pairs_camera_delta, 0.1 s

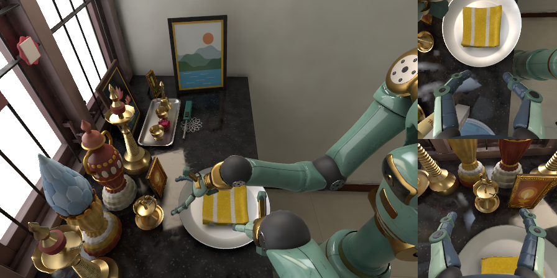R -80 138 595, -80 40 43, 1 -72 69, 80, tips 0 -45 97, 0 46 97. L 85 182 491, -9 30 95, 99 12 6, 40, tips 0 25 96, 0 -25 97. Camera 644, -1 -69 -72

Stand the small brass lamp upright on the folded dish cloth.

R: position x=-6 y=+3 z=+2 grip=-1 thumb thumb_x=+0 thumb_y=+0 thumb_z=+0 index index_x=+0 index_y=+0 index_z=+0 | L: position x=+0 y=+0 z=+0 rotation rx=+0.0 ry=+0.0 rz=+0.1 grip=+1 thumb thumb_x=+0 thumb_y=+0 thumb_z=+0 index index_x=+0 index_y=-1 index_z=+0
